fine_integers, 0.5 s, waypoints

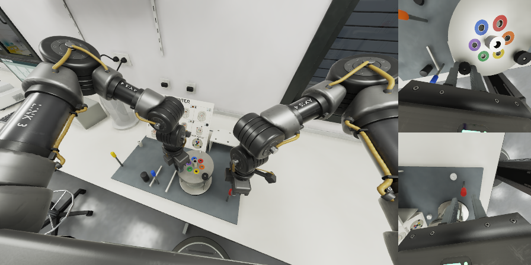R 344 -100 184, 0 0 -100, -100 -3 0, 32. L 413 128 172, 0 0 -100, -62 -79 0, 26. Base. Camera 130 9 688, 69 7 -72, 10 -99 0
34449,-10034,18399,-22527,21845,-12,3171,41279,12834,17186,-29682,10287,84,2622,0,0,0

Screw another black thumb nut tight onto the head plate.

34449,-10067,18373,-22432,21989,-82,3171,41305,12826,17247,-20051,24169,14,0,-2,0,-12
